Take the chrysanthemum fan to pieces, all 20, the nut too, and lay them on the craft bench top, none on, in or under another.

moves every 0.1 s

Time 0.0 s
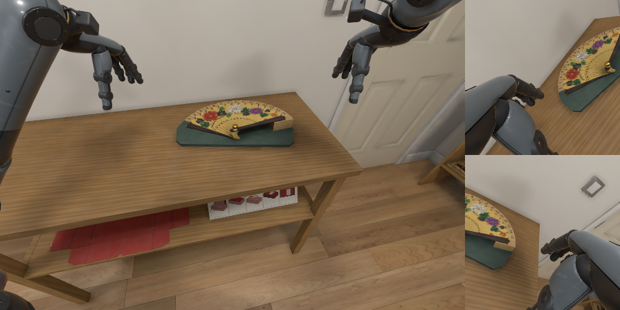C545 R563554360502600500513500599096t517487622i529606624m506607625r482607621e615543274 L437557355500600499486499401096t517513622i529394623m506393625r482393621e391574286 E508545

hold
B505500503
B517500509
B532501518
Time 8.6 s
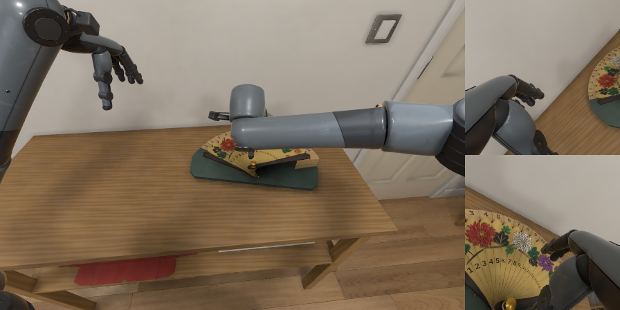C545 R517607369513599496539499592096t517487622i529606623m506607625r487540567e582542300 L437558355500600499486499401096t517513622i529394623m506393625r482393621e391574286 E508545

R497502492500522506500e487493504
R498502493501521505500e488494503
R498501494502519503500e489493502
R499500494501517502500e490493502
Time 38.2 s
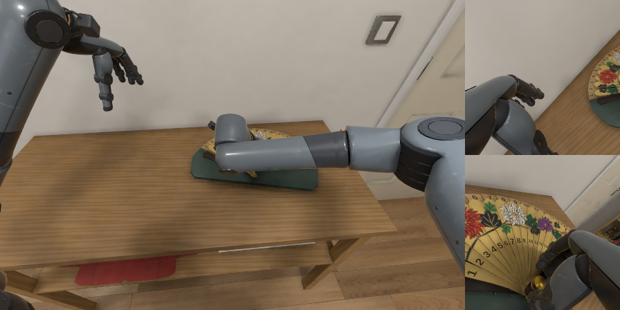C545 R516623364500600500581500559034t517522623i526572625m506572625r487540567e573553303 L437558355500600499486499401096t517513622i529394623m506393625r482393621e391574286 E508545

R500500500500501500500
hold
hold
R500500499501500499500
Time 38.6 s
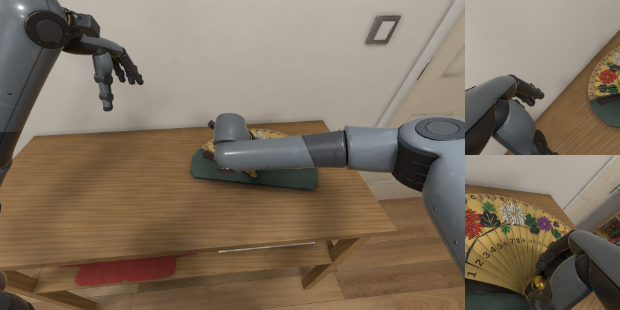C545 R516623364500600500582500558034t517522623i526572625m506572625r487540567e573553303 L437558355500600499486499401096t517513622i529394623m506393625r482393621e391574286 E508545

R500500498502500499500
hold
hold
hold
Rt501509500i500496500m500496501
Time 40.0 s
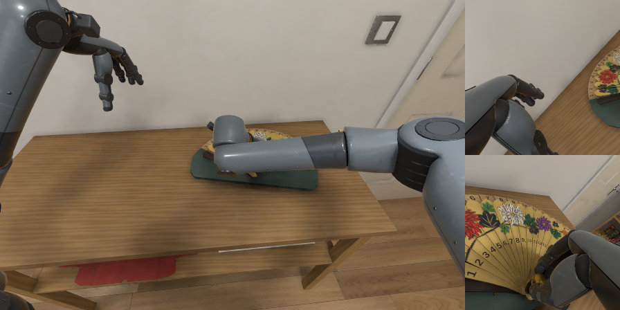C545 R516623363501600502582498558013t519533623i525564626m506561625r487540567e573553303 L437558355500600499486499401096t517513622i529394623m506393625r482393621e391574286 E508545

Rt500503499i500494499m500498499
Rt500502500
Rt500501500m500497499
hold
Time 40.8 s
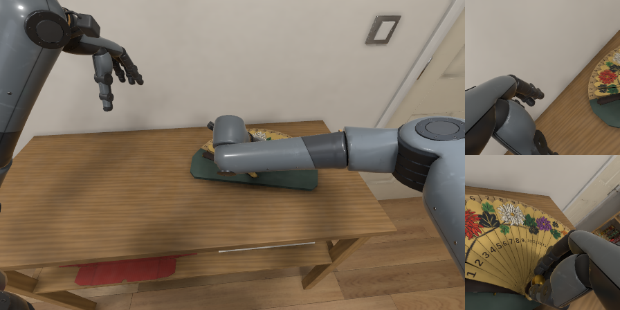C545 R516623363501600502582498558013t518531624i525561626m506559624r487540567e573553303 L437558355500600499486499401096t517513622i529394623m506393625r482393621e391574286 E508545

R499500500500492499500
R499500500500488500500
R500500500500484500500
R501500499500482499500t500502499m500503500
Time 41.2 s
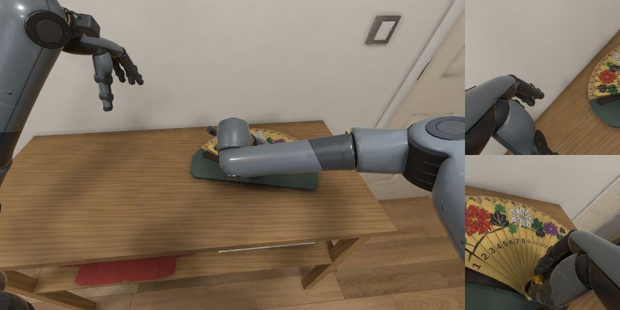C545 R515623363501600502570498571013t519531624i525561626m506559624r487540567e577552302 L437558355500600499486499401096t517513622i529394623m506393625r482393621e391574286 E508545

R500500499500482499500m500504501e513492496
R500500500500483500500t500504499m500505501
R500500500500483500500m500503501
R500500499500482500500t500505499i500497499m500499500
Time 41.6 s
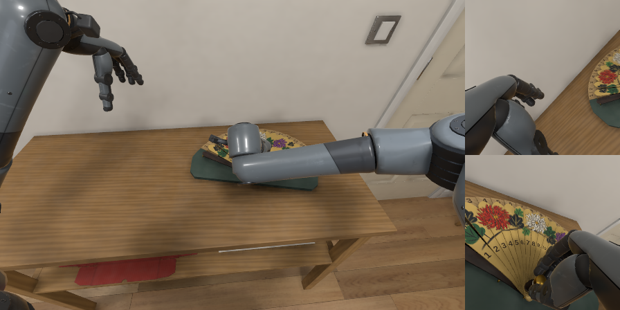C545 R515623363502600503549497587014t519531624i525560626m506564625r487540567e583549300 L437558355500600499486499401096t517513622i529394623m506393625r482393621e391574286 E508545

R501500499500482499500t500505499
R502500500500483499500e513493494 L501500500
R501499500500483500500
R501499500500483500500t499498500i500497499m500495498
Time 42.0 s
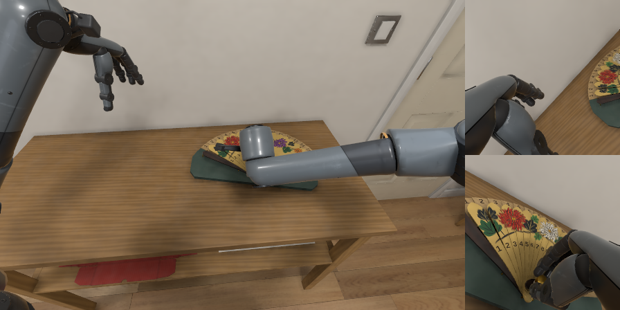C545 R515623363502600503524496597011t519533623i525559625m506563625r487540567e588547297 L437558355500600499486499401096t517513622i529394623m506393625r482393621e391574286 E508545

R501500500500482500500t498496501i500497499m500493498
R501500500500482500500t498495501i500496499m500493498
R501500499500483500500m500494498
R500499499500483499500t500502500m500497499e509493494
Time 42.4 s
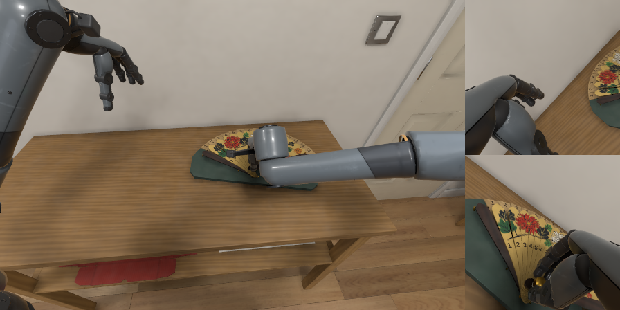C545 R515623362502600504497496600013t518527625i524557624m506557624r487540567e594546294 L437558355500600499486499401096t517513622i529394623m506393625r482393621e391574286 E508545

R500499499500482499500t500506499m500500499
R500500500500482500500
R501499500500483500500 L500499499
R501499500500483500500t500506498m500504502
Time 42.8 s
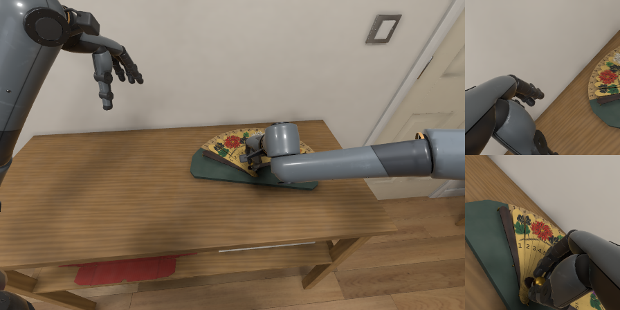C545 R515623362502600504470496595013t518529625i524558625m506558623r487540567e597543292 L437557355500600499486499401096t517513622i529394623m506393625r482393621e391574286 E508545

R501500500500483500500t500508497m500506502
R500500500500486499500t501509497m500506503e500490499
R500499500500490500500t501508497m500502501
Rt500505499m500498500
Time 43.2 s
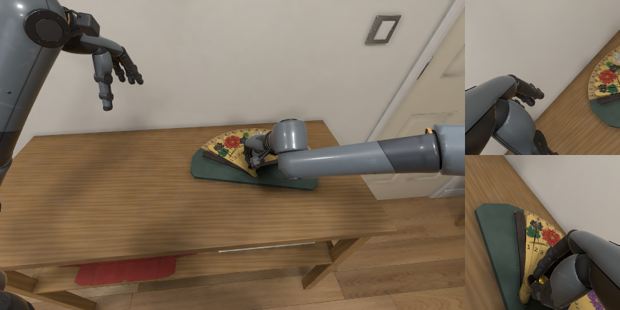C545 R515623361502600505450497587010t519535622i524557625m506565627r487540567e597541291 L437557355500600499486499401096t517513622i529394623m506393625r482393621e391574286 E508545

Rt500502500m500493497
hold
L500500500
Rt499497501
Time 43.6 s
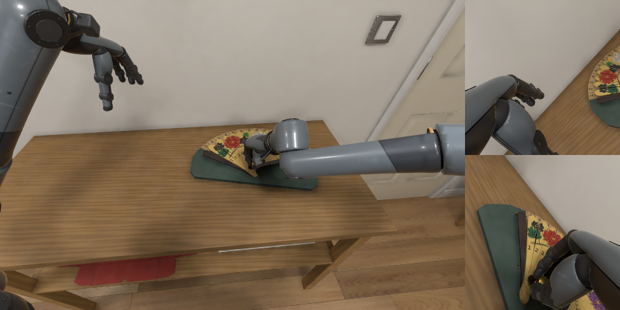C545 R515623361501600505450496586010t519533623i524556624m506563625r487540567e598540291 L437558355500600499486499401096t517513622i529394623m506393625r482393621e391574286 E508545

Rt498495502
Rt498495502
R501500499
Rt500502499
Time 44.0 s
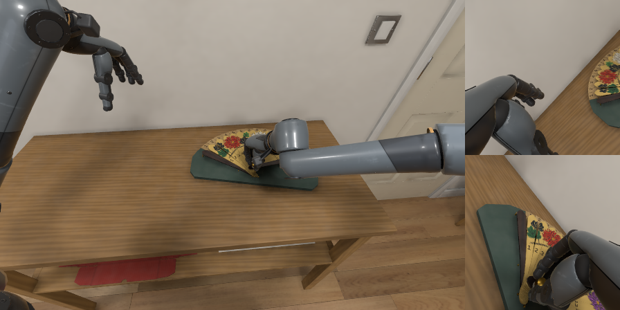C545 R515623361501600505450496586014t517528625i524555624m506560625r487540567e598540291 L437558355500600499486499401096t517513622i529394623m506393625r482393621e391574286 E508545

R501500499499500499500t501504499
Rt501504498
R501500500500500500500t501506498
Rt501508497 L501500500
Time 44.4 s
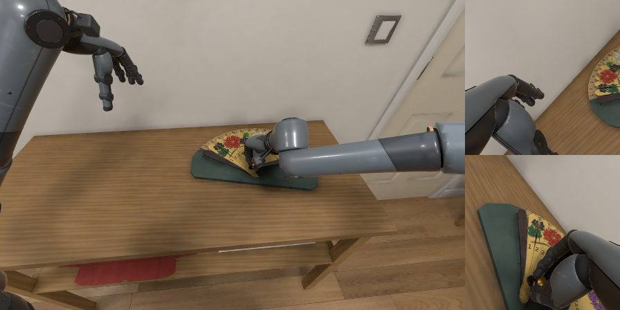C545 R515623361502600504450497586011t518530624i524556624m506561625r487540567e597540291 L437558355500600499486499401096t517513622i529394623m506393625r482393621e391574286 E508545

Rt501508497
Rt501508497
hold
Rt500506500
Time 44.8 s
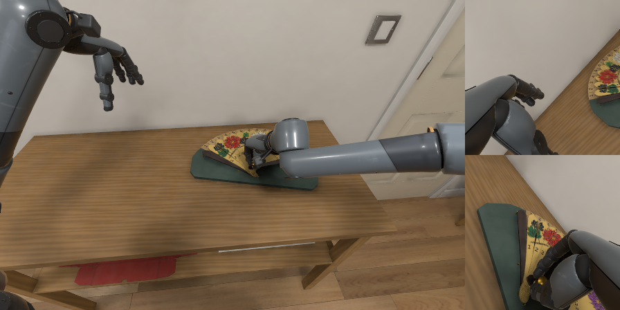C545 R515623361502600504450497586010t519533623i524556624m506562625r487540567e597540291 L437558355500600499486499401096t517513622i529394623m506393625r482393621e391574286 E508545

R500499500
R499499500
R498500501
R496500502
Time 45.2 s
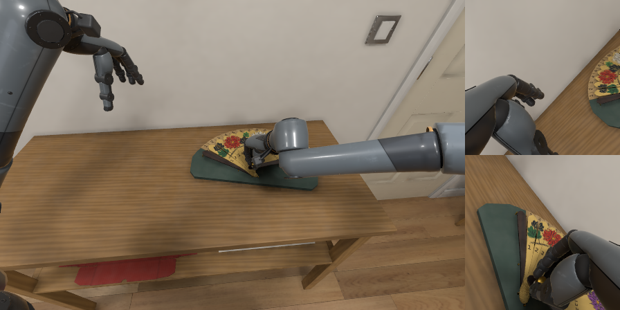C545 R515623362502600504450497586010t519533624i524557624m506562625r487540567e597540291 L437558355500600499486499401096t517513622i529394623m506393625r482393621e391574286 E508545

L499500500
R497500501t499498500
Rt499497499
hold
